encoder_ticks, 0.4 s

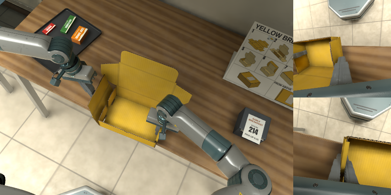R joints 76 35 -87 109 -102 89 -112, 558 -148 800, 0 0 -100, -9 100 0, 9. L joints 100 48 -104 118 100 -61 71, 539 150 908, 2 -36 -93, -8 93 -36, 0. Torso joints 643. Base. Camera 165 -174 1861, 43 12 -89, 43 -90 9
2918,2452,1057,3288,887,3059,774,9,3182,2599,864,3385,3185,1356,2852,0,643,0,0,2048

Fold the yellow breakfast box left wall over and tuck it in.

2917,2454,1055,3292,883,3057,769,0,3254,2414,812,3336,3175,1226,2987,0,641,0,0,2048
